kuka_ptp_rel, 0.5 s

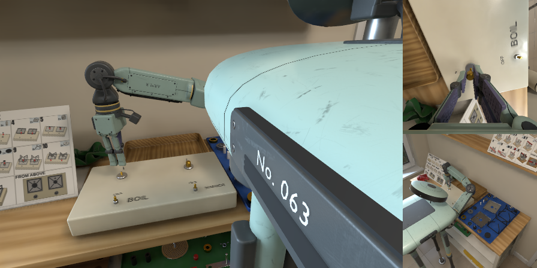R joints -4 110 -74 89 -70 106 -159, 538 401 129, 0 -1 -100, -98 22 0, 14. Torso joints 580. Base. Camera -74 233 443, 91 -13 -39, -15 -99 -4

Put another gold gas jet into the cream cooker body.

PTP_REL {A1 -0.35, A2 -0.26, A3 -0.09, A4 0.07, A5 -0.40, A6 -0.55, A7 -0.12}
GRIP(10.2)
